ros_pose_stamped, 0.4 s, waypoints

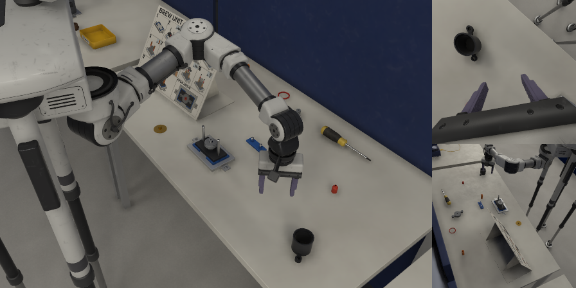R 661 -160 122, 0 0 -100, -90 44 0, 72. Base. Camera 244 -856 988, 25 71 -66, 94 -33 0
pose: {position: {x: 0.6611, y: -0.1600, z: 0.1221}, orientation: {x: 0.531, y: -0.847, z: -0.001, w: 0.000}}
gripper: {position: 0.0716}
base: {forward: 0.0000, left: 0.0000, turn_left: 0.000}

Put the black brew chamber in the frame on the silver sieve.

pose: {position: {x: 0.6920, y: -0.2758, z: 0.0916}, orientation: {x: 0.434, y: -0.901, z: 0.000, w: -0.002}}
base: {forward: 0.0001, left: 0.0000, turn_left: 0.000}
